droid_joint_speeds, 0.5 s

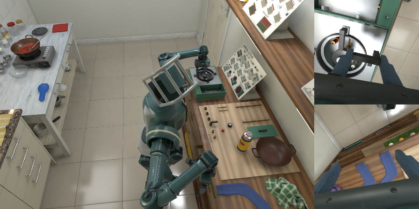R joints 43 94 -13 130 -67 110 -138, 271 -366 297, 0 0 -100, 0 100 0, 110. L joints 113 114 -99 105 -96 102 -83, 243 585 183, 3 0 -100, -96 -26 -3, 52. Torso joints 432. Base. Camera 139 -852 1390, -12 65 -75, 99 16 -1

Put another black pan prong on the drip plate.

[0.00, 0.00, 0.01, 0.00, 0.00, 0.01, 0.00, 0.00, -0.05, 0.03, -0.10, -0.35, -0.08, -0.22, -0.35, 0.61, -0.001, 0.000, 0.000, 0.000]
